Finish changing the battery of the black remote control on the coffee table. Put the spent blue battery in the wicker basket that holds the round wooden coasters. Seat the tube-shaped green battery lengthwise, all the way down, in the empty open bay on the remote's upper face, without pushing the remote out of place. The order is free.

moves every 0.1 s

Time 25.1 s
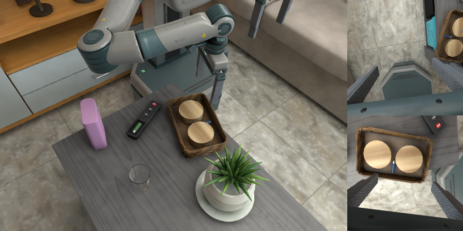C552 R529670413498600499469500595128e449618398 L576629444500600500421500438128e632597495

done
